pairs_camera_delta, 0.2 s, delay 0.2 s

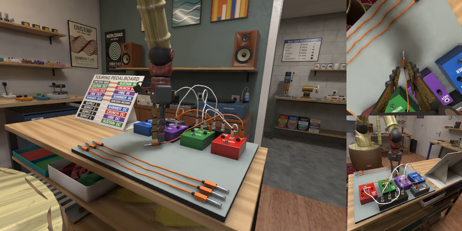R -50 71 634, -4 98 19, -36 -19 91, 24. Camera 253, 4 -98 -20

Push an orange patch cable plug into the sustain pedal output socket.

position x=-2 y=+23 z=+5 rotation rx=+0.3 ry=-1.3 rz=+0.0 grip=-24
